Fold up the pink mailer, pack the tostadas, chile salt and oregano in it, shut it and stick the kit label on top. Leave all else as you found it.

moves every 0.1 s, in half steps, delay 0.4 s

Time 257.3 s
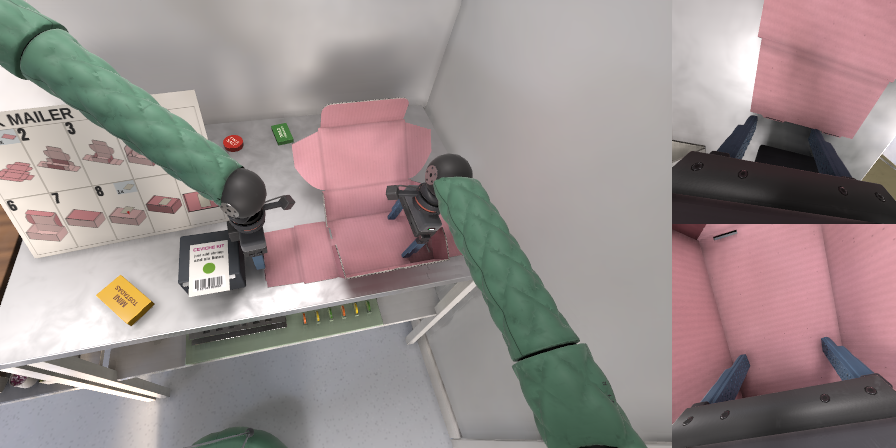C558 R546669352475597494479500598100e577604230 L462671340500600500527500404072e362545369

L514490501486500490500e494496499
L516492502492508492500e504496501
L518494504497514495500e516496504
L516496504501514496500
L514494501507510498500
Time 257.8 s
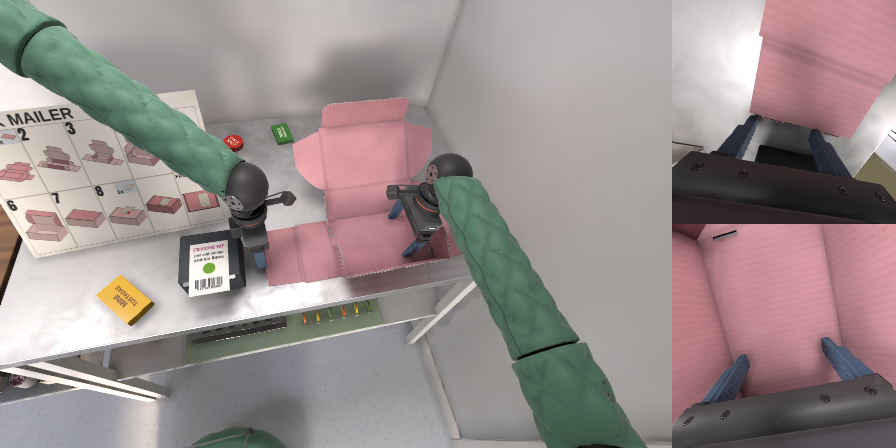C558 R546669352475597495479500598100e577604230 L462670340500600493529493404072e361545369

L514488501515504495500
L515482499522498493500
L515474499519496482500
L516468500512500466500
L518466500511500455500
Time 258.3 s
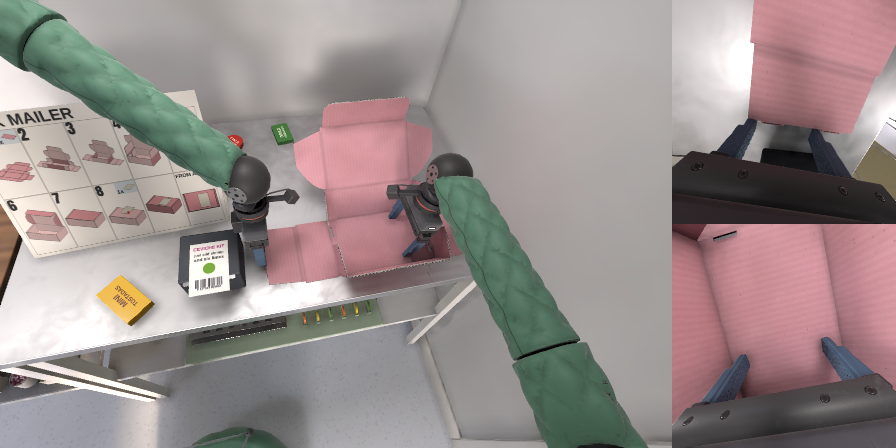C558 R547669352475597495479500598100e577604230 L463669341500599490519490402072e363543370

L518470500510500449500
L522476501511500447500
L524484502510502451500e439528471
L531494501506502466500
L533498502504500482500
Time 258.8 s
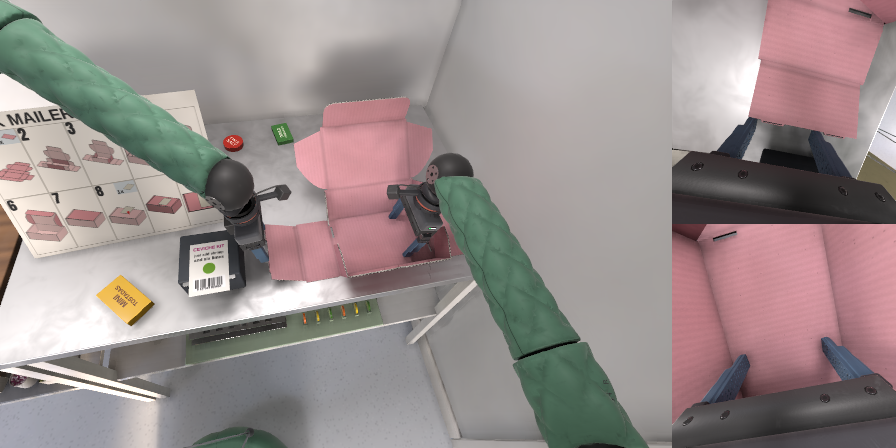C558 R547669352475597495479500598100e577604230 L466664341515599503521500402072e352543367

L536496503502500490500
L534488502502500492500
L534468504502500492500
L536450505501500494500
L544440506
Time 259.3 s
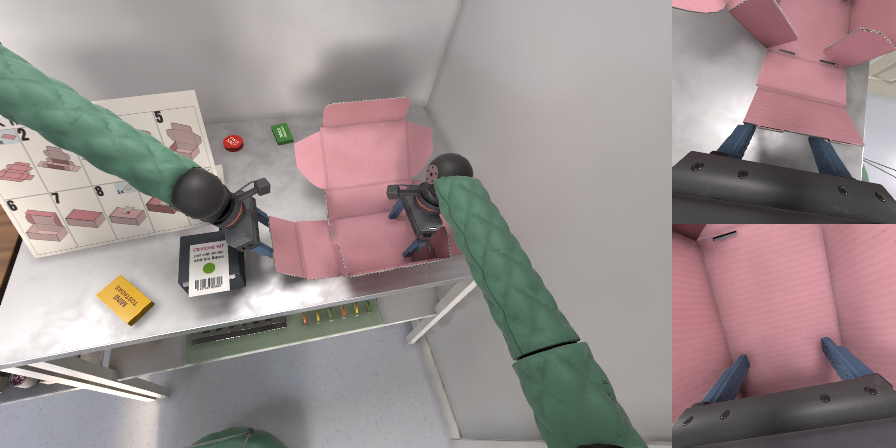C558 R547669352476597495479500598100e577604230 L472661343550586510521500402072e340549361

L542446504e537474519
L516476500500502502500
L483506494499502504500
L451532488498500508500
L439540487497500512500
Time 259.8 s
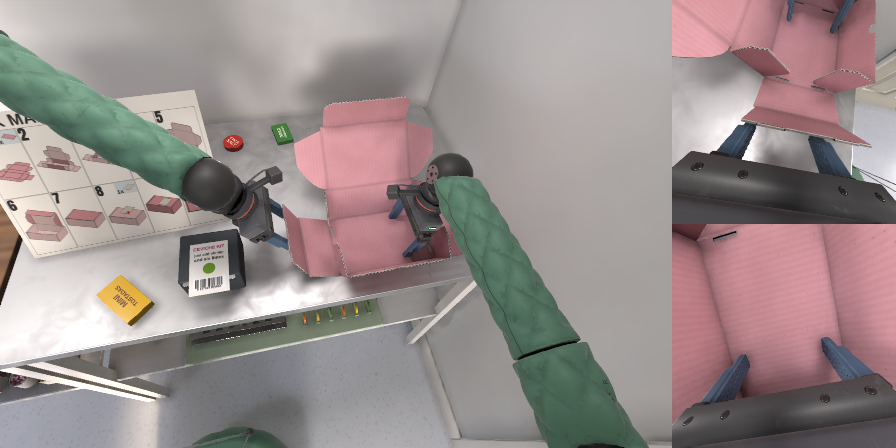C558 R547669352476597495479500598100e577604230 L480654344555583512521500402072e343548363

L440544486498500516500
R490518491 L446542487498500518500
R489506493 L458532488496500516500
R491484496499502504500 L467522490496500516500e515492508
R493444496 L481510493e519492509
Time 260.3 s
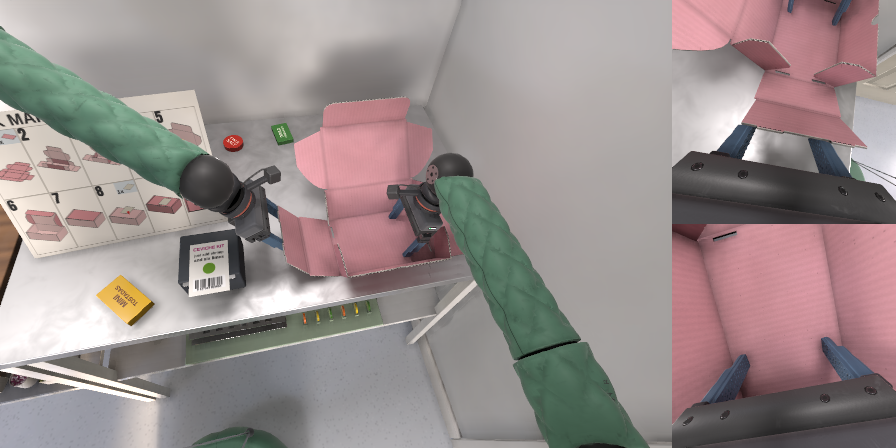C558 R547669352476597495479500598100e577604230 L476654343550586510520500402072e341546362

R502404499 L495500495
R514390501500500500500
R524400510499500498504
R538426530491498494500
R548458550484498490510 L500500498
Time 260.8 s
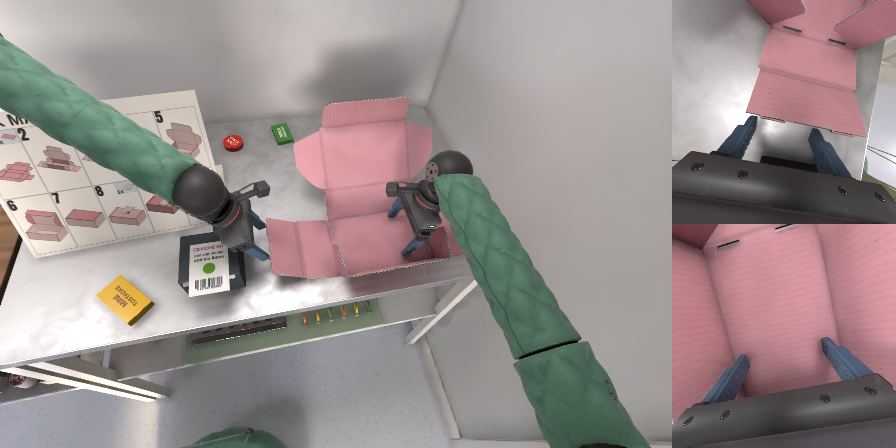C558 R545665352474597494480500598100e578603229 L466663342539592508521499402072e340546362

R555490569475498486500
R556508573473500483500
R536508546482500488500
R514500512494500492500
R504496493
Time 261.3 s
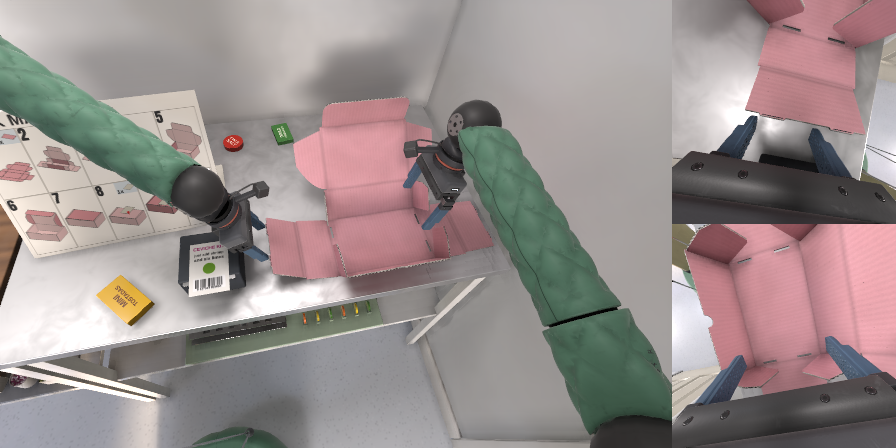C558 R553644359478597489479507598110e581592239 L466662341539592508521500402072e340545362

hold
R501498496
hold
L498502501
hold
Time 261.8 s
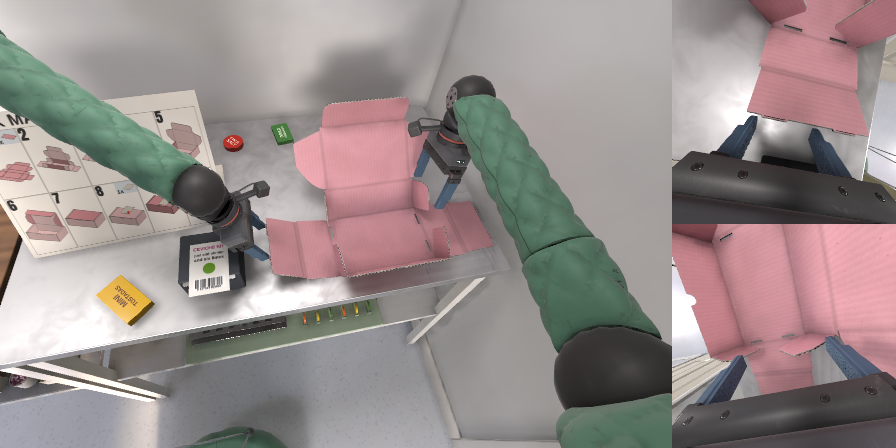C558 R561646369487596476480521596110e573583254 L466663341539592508520500402072e340546362

L499500498
hold
hold
hold
R503512495498500500500 L501496494
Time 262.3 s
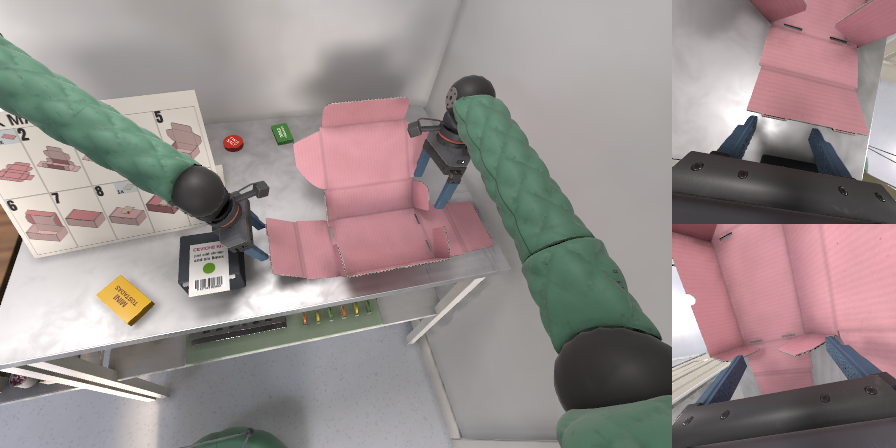C558 R560646370487596476480521596110e573583255 L466663342539592508521500402072e340546362

R507524489496500499500 L499496494
R507514469496500499500e497500503 L499496494
R508496449496500499500 L501496494
R510498434500500500500 L504496493
R508502434508500502500
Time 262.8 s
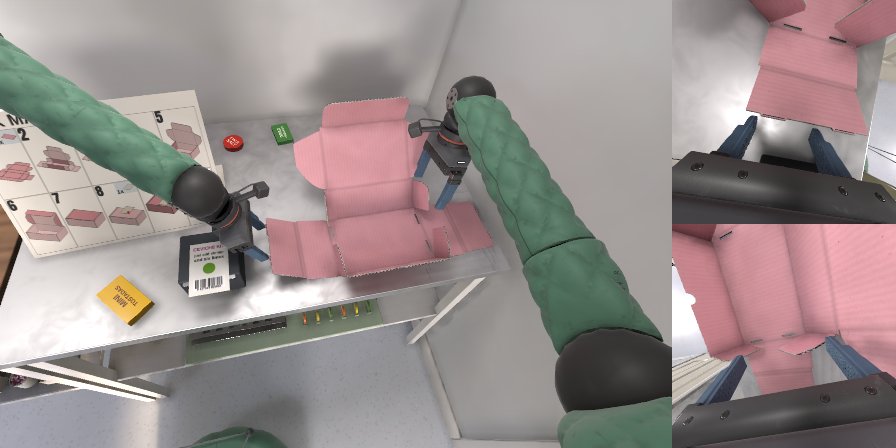C558 R561647369487596476481522596110e572583255 L466663341539592508521500402072e340546362

R509514438518500504500
R506522450523500506494
R501522469518500504500
R495520486507500504478
R492518500500500502500
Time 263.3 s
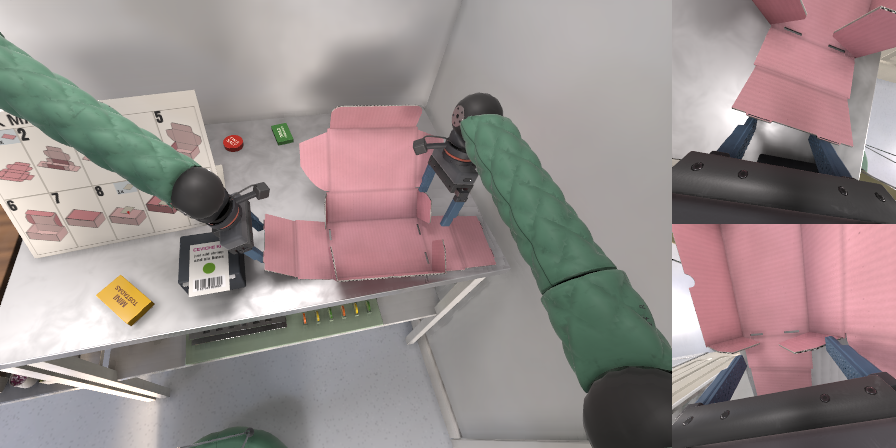C558 R563648358487596477480521596110e580587243 L466662340539592508520500402072e341546362

R493518504498500501484
R492520506500500500500 L509498504501500494500
R493522504500500500487 L519496507503500488500
R493524502502500500500 L525496506503500486500
R496526501502500500500 L526496504503500486500
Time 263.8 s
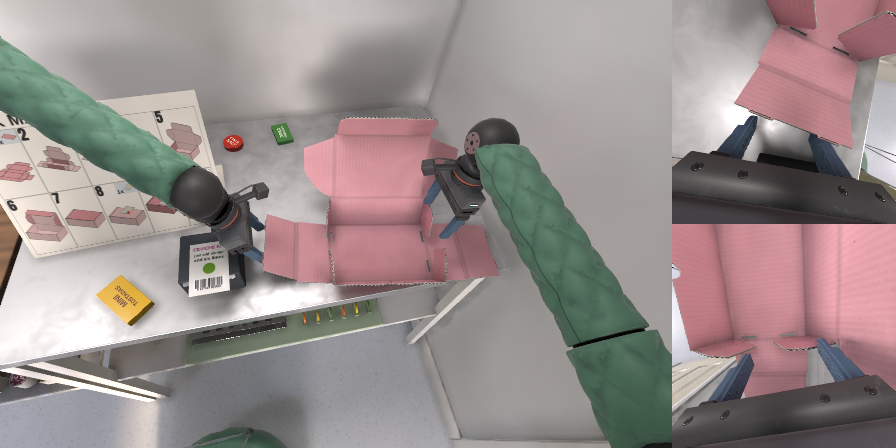C558 R563650353484598492480504598088e586592230 L466662340539592508520500402072e340546362

R499526498 L520496503502498490500
hold
hold
L502500500502500500500
hold
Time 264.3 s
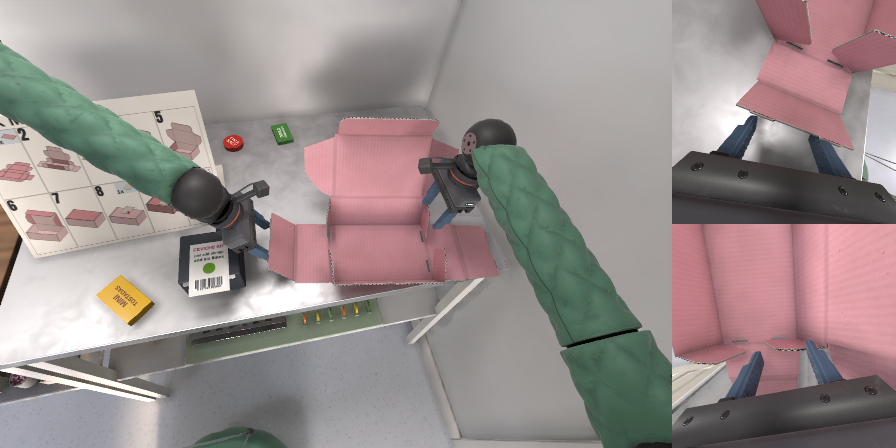C558 R562651356483599499481498598059e585594230 L470662342547588509519499402072e340548361

hold
L489498503501506506500
L478494507499514512500
L469480511500520516500
L469464509500522518500
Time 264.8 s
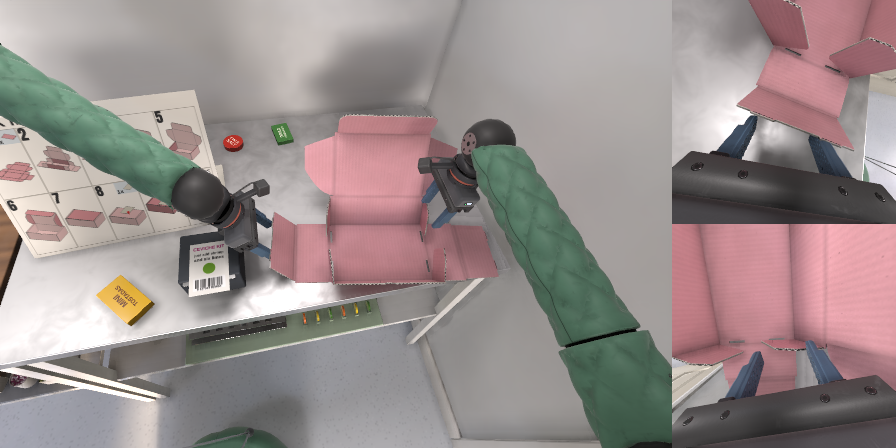C558 R562651357483598500480497598059e585594230 L471662342549587509519500402072e339548361

L487436501498516516500e519436515
L516416492499506512507e529444517
L550418481499502512500e557456526
L577434477499502514512e592470535
L602454479499500512500e625480538
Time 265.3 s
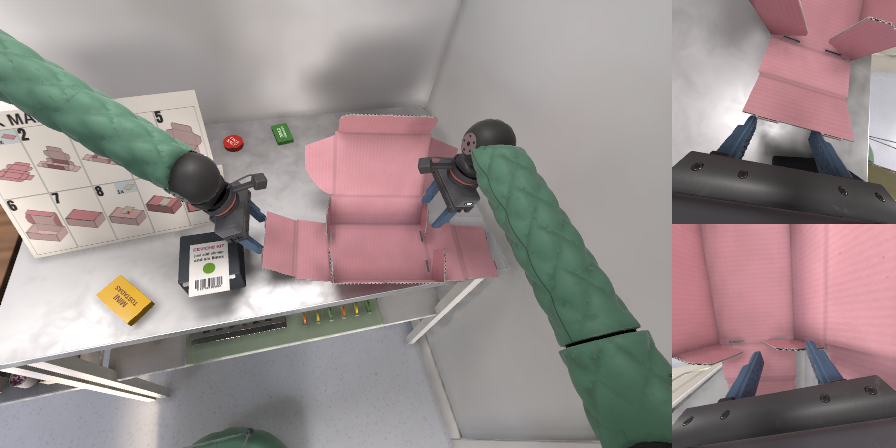C558 R562651357482598500480497598059e585594230 L466659344542591504508500400072e339539363

L610478485500500510504e638490533
L616488489500500508500
L613494490500500508503
L611502490500500508500e635508512
L605512492501500506500e629510504
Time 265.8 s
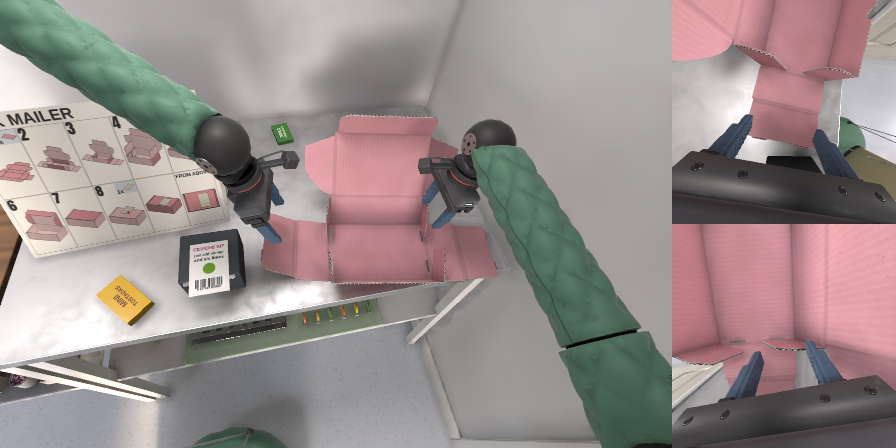C558 R562651356482598500480497598059e585594230 L479641342531595501503500400084e355529370

L596538496501500504500
L581566497501500504500
L552590498e583560487
L529596499
L511590498502500500500
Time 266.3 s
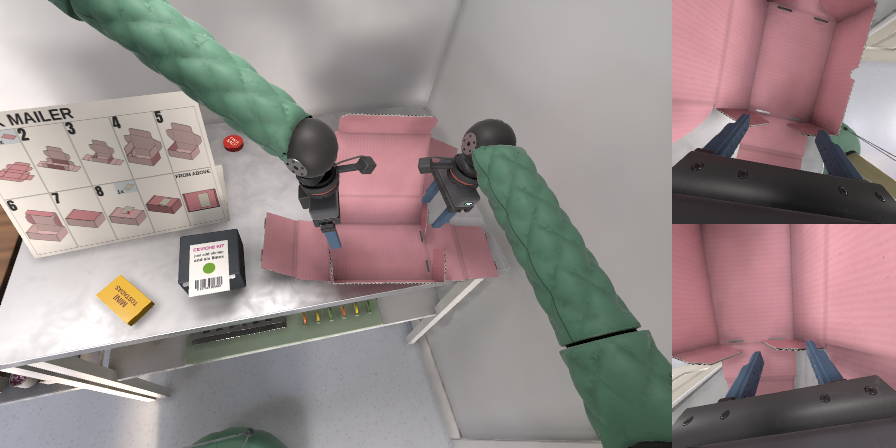C558 R562651357482598500480497598059e585594230 L508641340523597500504499400091e389529374

L500572498
L499546498
L498524500
L499512498
L499512498e511508497
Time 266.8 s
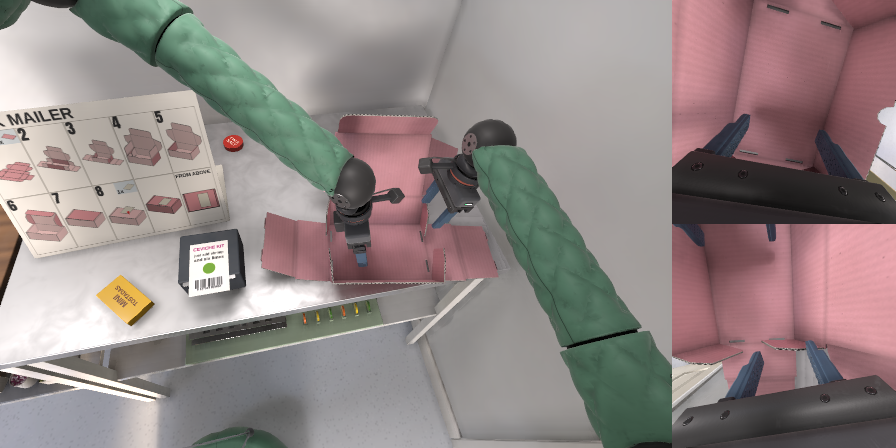C558 R562651357482598500480497598059e585594230 L522663341521598500503500400091e408543372

L499512498500500500500
hold
hold
R501516488484502498509 L499516498
R500510484476504496527 L499520498
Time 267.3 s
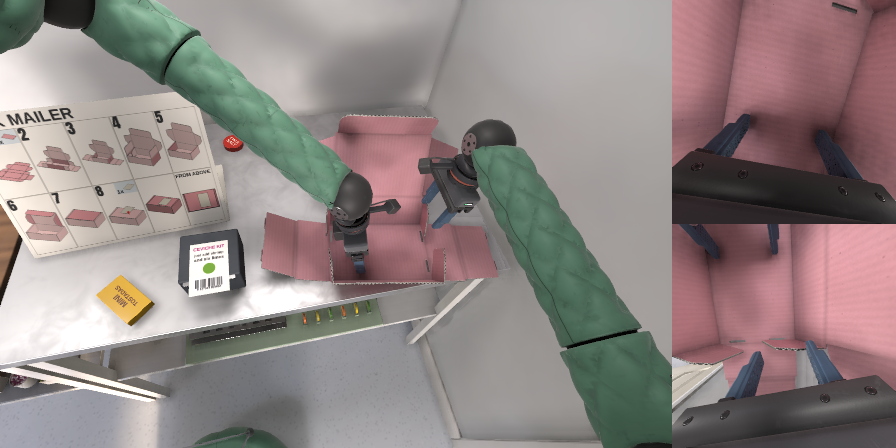C558 R562651356483598499480497598059e585594230 L522670341521598501503500400091e409547371

R502504476472504495500
R501498469472504495540
R503496464474504496540
R501492461478506497540
R500496459484506498531
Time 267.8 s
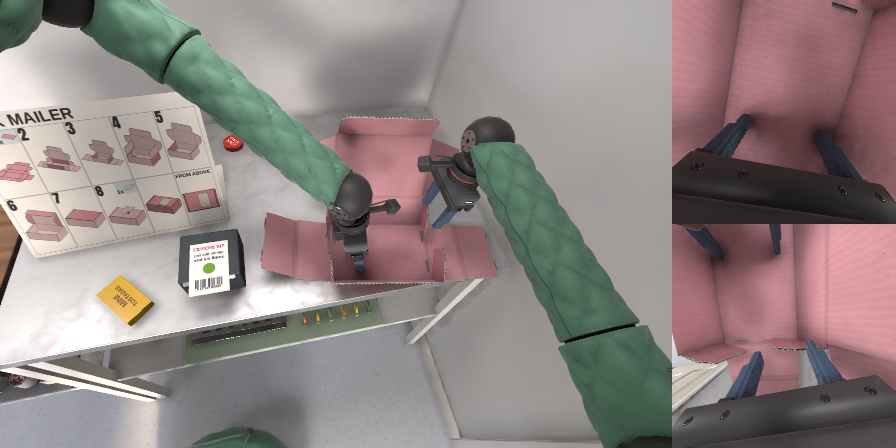C558 R562650355483598494482503598059e584593233 L522670341521598501503500400091e409547371

R499500461490504500500
R498504465496504499500
R499510469500504500500
R500514473504504501500
R499516477508502502500
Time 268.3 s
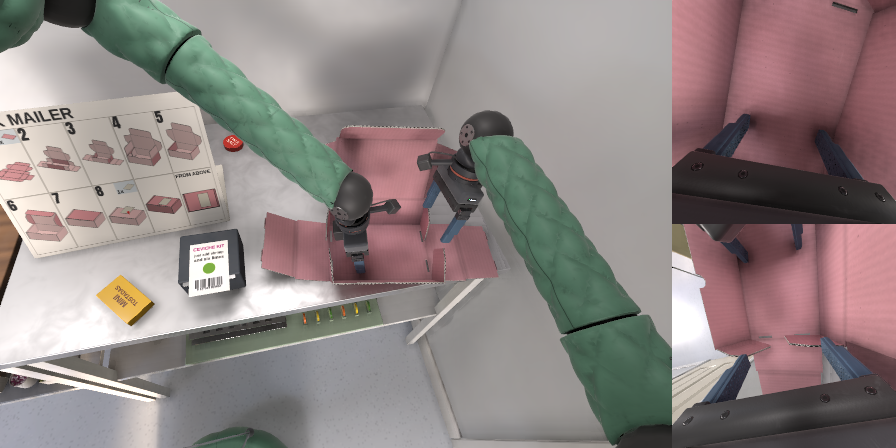C558 R562648348485596478486520597098e585591234 L522670341521598501503500400091e409547371

R500516484510502500500
R500514492510502500488
R500512502506502499500
R499512506504504501474
R496512509504504501500
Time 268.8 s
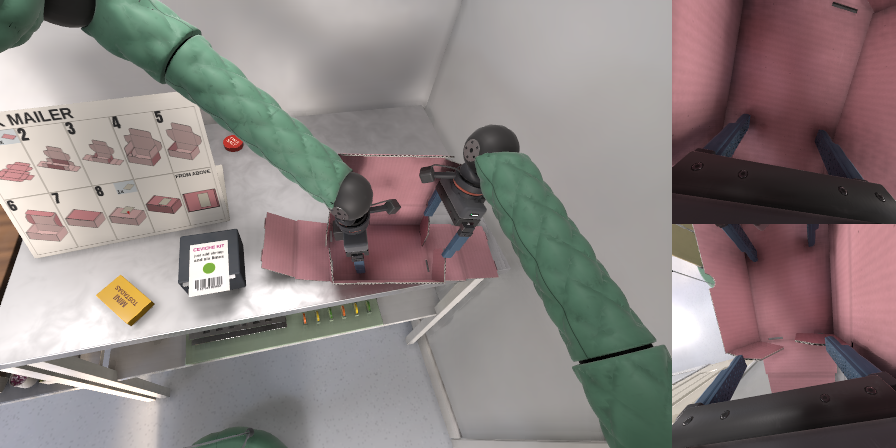C558 R562649341484597483488516598110e588594225 L522670341521598501503500400091e409547371

R496512509506506499487
R495516511512506501500
R496516509514504501500
R499518506510502500500
hold
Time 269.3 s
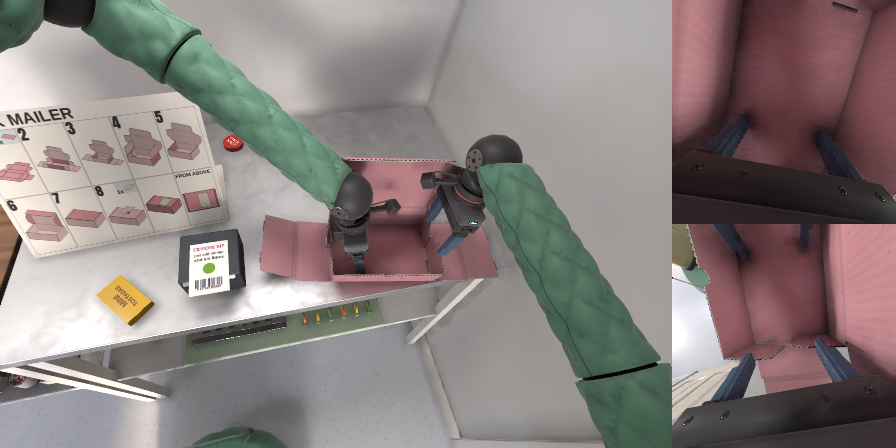C558 R562651342483598490491508599083e588596222 L522670341521598501503500400091e409547371

R499516498
hold
L499516498500500500497
R497518497 L499498498505500495500
R497520497 L498470500513498491481
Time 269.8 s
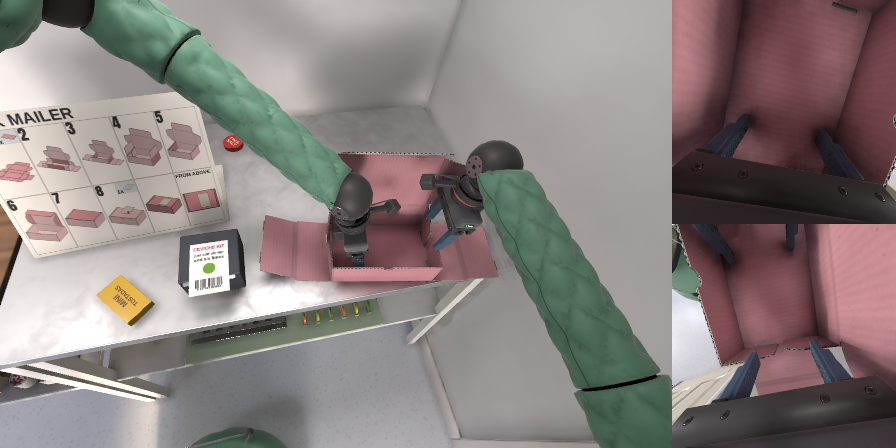C558 R561652345483598500494499600070e588598219 L522670341521598501503500400091e409547371

L493432494518496484500e469476509
R497520495e493500513 L482400488521494480500e452466511
L469400482517494481500e440470510
L455410481512496484500e432474508
L433440488e424476507
L410466497501502496500e409478503
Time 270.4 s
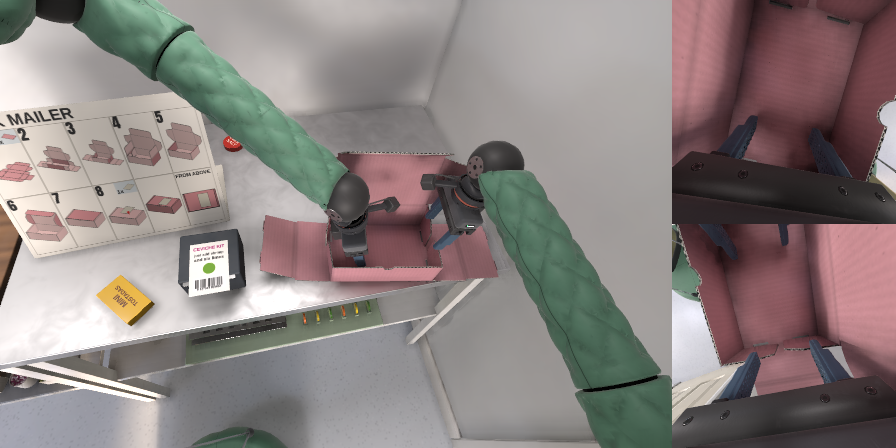C558 R562652345482598501493498600069e589598219 L521663341527596508505507400072e405544372

L395482501496502499500
L390486502492502500500
L391490509490504500500e388478486
L390494515490504500500e385474481
L391498519489504502500e389474475
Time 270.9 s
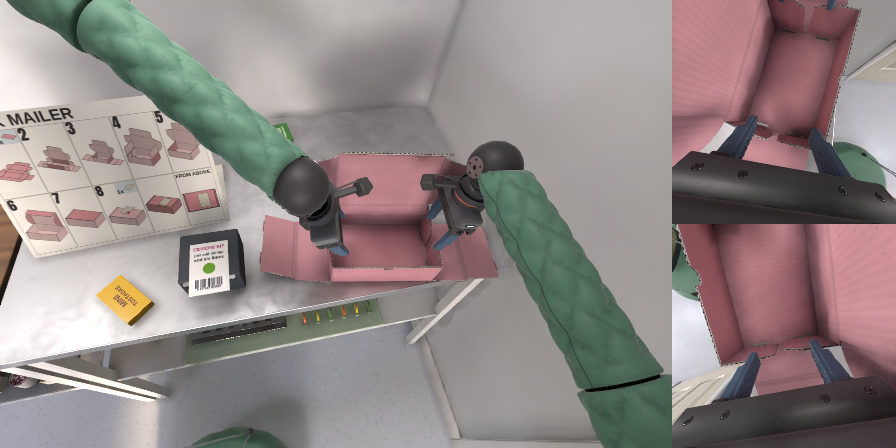C558 R562652345483598501493498600069e589597219 L507644337537591518509516402072e384537374

L394506520489504502500e396480471
L412524522490504500500e412498471
L433548521490504500500e436524474
L461560517492504500500e472530487
L487562511
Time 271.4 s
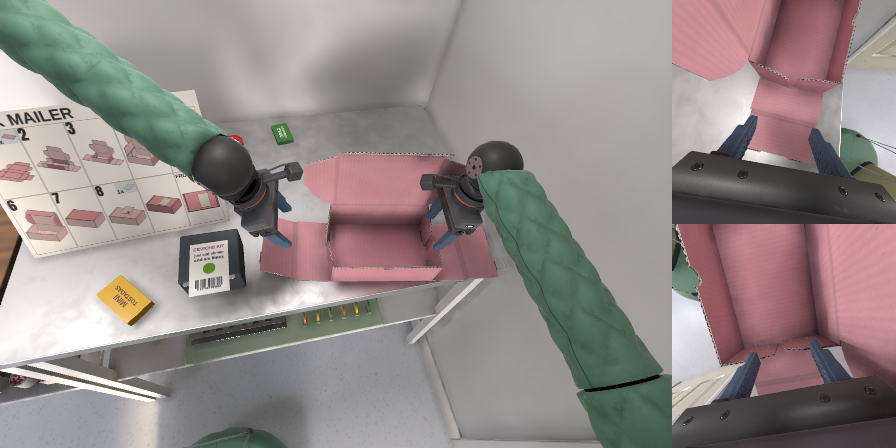C558 R561652345483599501494498600069e589597219 L478643340537592509506508400072e352531369

L505558503499502498500
L509554498
L507532498
L503512497
hold
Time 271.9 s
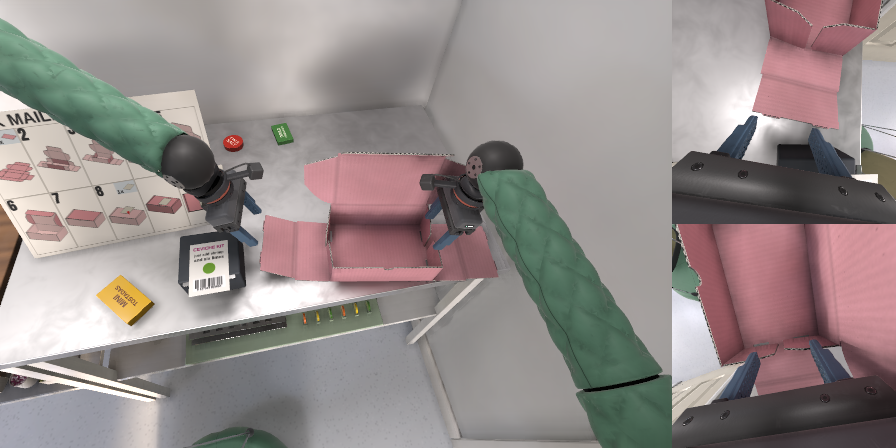C558 R561652345483599501494498600069e589597219 L463654345538592501503500400072e338535363

hold
hold
hold
L502496499
L503496497
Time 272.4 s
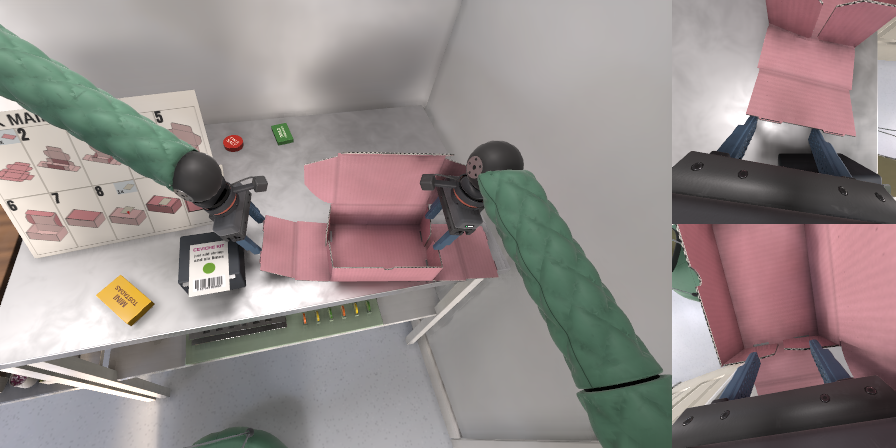C558 R561652345483598501493498600069e589597219 L464662345539592501502500400072e340540363

L503496497
hold
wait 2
L502504500500500502500
L505510503
L512508503501500496500
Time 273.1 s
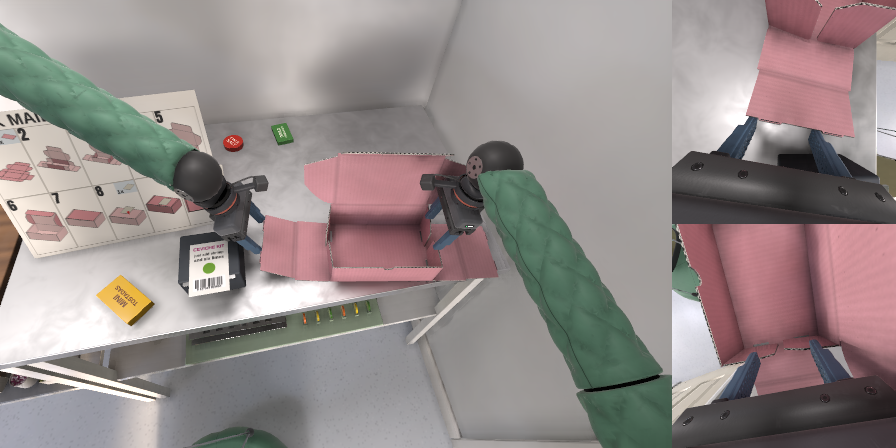C558 R561652345483598501493498600069e589597219 L464662345539592501502500400072e341540363

L516502500501500486500
L521494499500500484500
L523488499499500485500
L529484499501500486500
L532488497498498489500
L532490495490492489500
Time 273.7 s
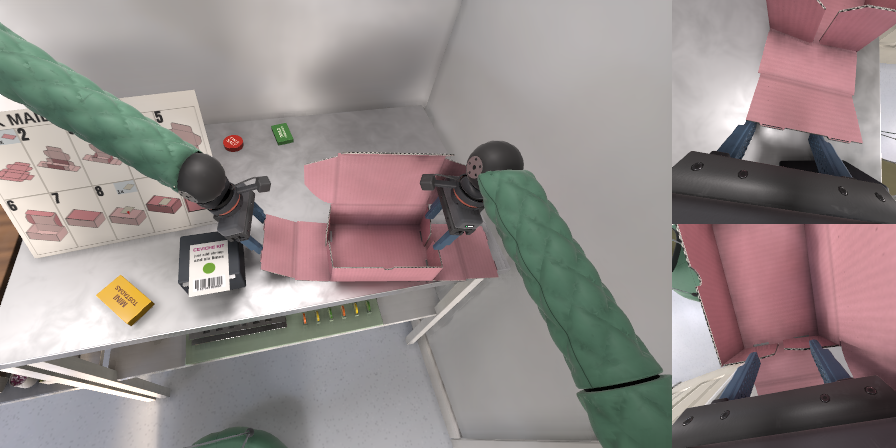C558 R561652345482598501493498600069e589597219 L466663346542591501502500400072e341542363

L528490496480482491504e517502506
L519482496465460494500e506502501
L515472497451440499516
L514468493442426502500
L518466486437422507512
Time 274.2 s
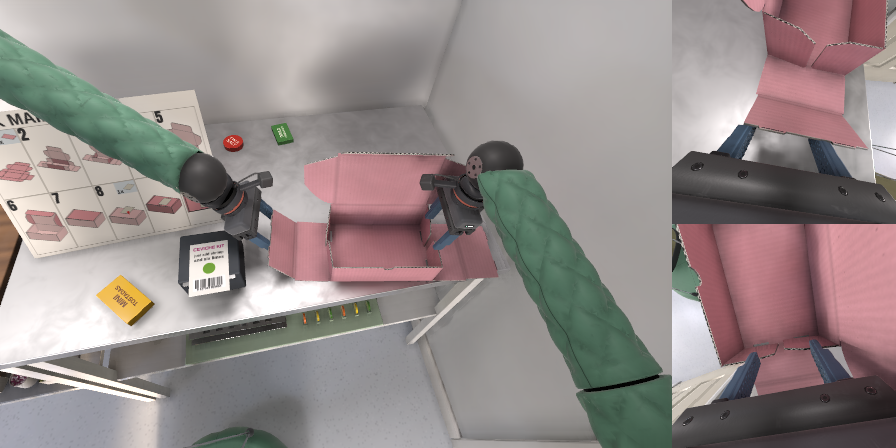C558 R561652345483598501493498600069e589597219 L473661346552585500505497400072e340544363

L526470479440420510500e510520500
L533474473447420516508e526528504
L543482465455422518500e535538506
L552486463466428514496e548550505
L563494470480440507500e556556505
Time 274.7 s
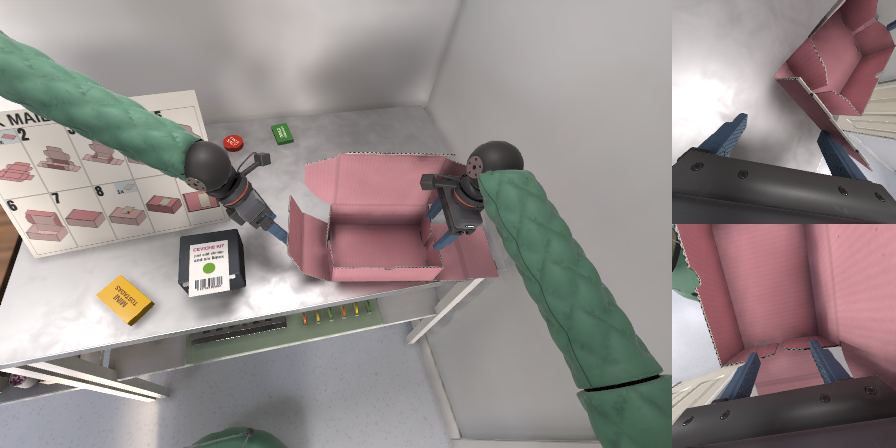C558 R561652345483598501493498600069e589597219 L476655346556583493546462420098e338547361

L571500478492454500479e563558505
L575506487506468499500
L567512495519480507483
L561516502530486522500
L554520505535486533493e638530515
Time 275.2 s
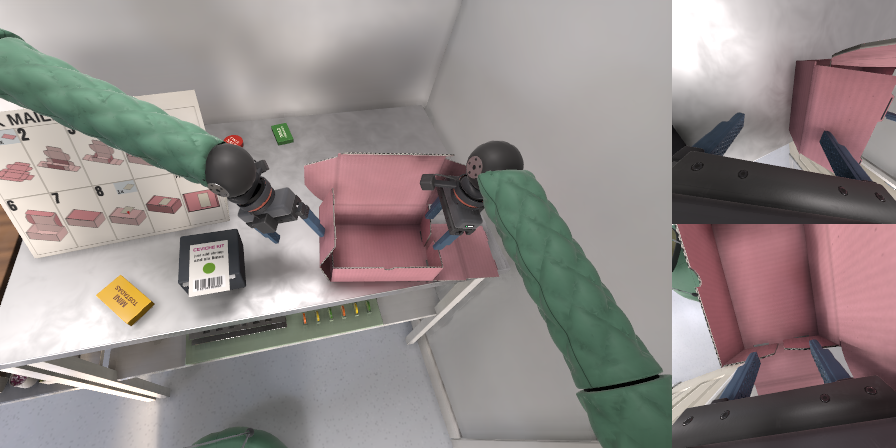C558 R561652345483598501493498600069e589597219 L489650338551586496586449491104e346557362

L547522509538486540500e651520514
L530526513537488544487e642514507
L510528519534492539500e613512500
L495528519531494532483e585510496
L485534521524498530500e569510494
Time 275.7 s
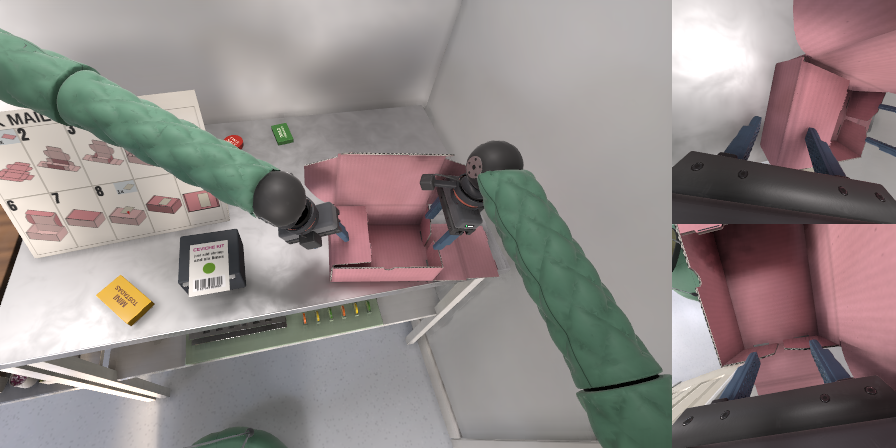C558 R561652345483598501493498600069e589597219 L504653338542589517590457502062e369569364

L486538517515500530500e563510493
L489528510509500523500
L495508503
hold
hold
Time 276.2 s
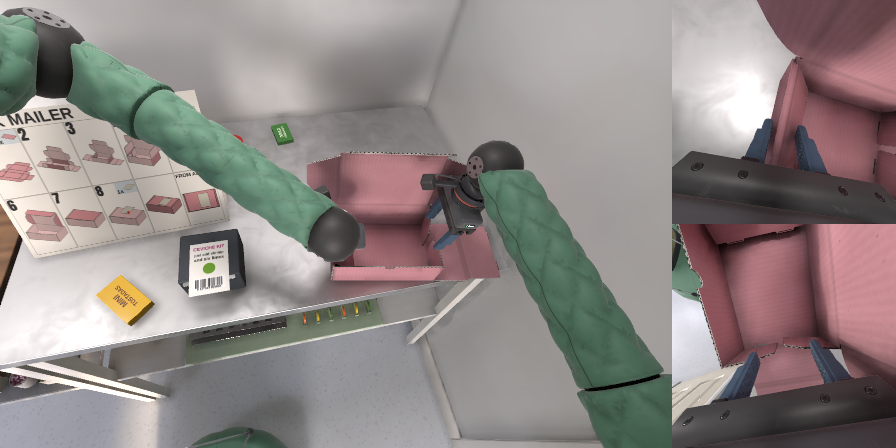C558 R562652345483598501493498600070e589597219 L508659342510588546599488503033e395571365

hold
L493500504500500500475
L489500510
L486498509
L485500505
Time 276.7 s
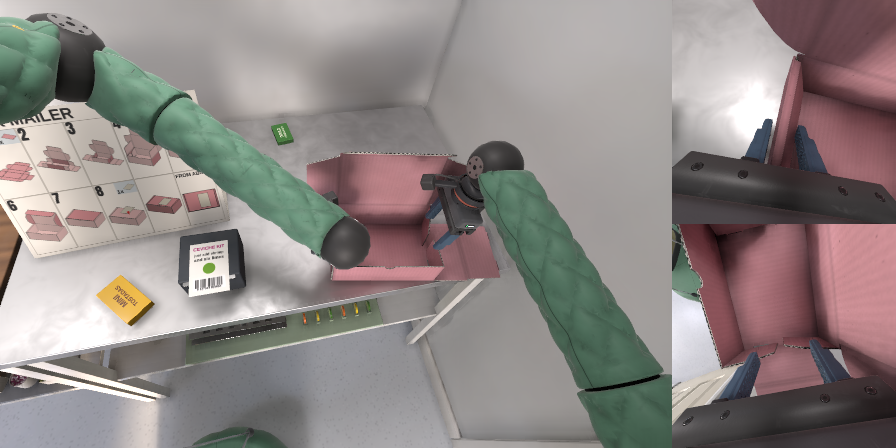C558 R562652345482598501494498600069e589597219 L507664344499586550600500502033e400572364

L491502504
hold
L500508502500500502500
L500514502
L498524501
